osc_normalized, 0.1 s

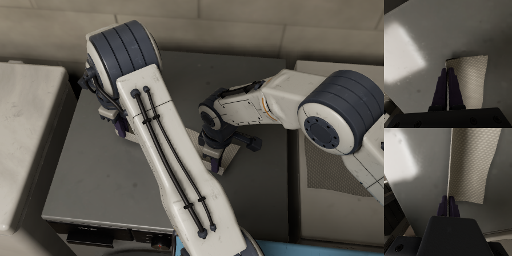R 602 213 906, 0 0 -100, 95 -31 0, 3. L 679 460 904, 0 0 -100, 95 -32 0, 3. Camera 133 201 1811, 53 8 -84, 11 -99 -2

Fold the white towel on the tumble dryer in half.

[-0.039, 0.012, -0.033, 0.000, 0.000, 0.000, 0.85, -0.039, 0.015, -0.033, 0.000, 0.000, 0.000, 0.86]
